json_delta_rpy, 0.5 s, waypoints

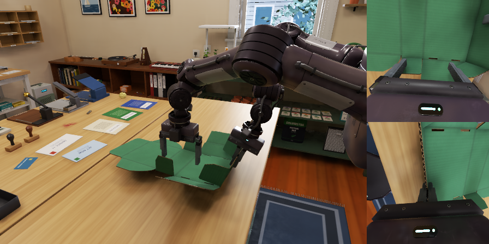R 447 -13 918, 33 16 -93, 94 -6 32, 3. L 601 106 975, 0 0 -100, -100 1 0, 110. Base. Camera 294 760 1416, 38 -83 -40, -91 -41 -1

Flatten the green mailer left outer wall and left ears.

{"right": {"position": {"x": 0.0, "y": 0.0, "z": -0.1}, "rotation": {"roll": 0.3, "pitch": 0.0, "yaw": 0.1}, "grip": 0.00}, "left": {"position": {"x": 0.5, "y": 6.6, "z": -2.0}, "rotation": {"roll": 0.0, "pitch": 0.0, "yaw": 0.1}}, "base": {"forward": 0.2, "left": 0.1, "turn_left": 0.0}}
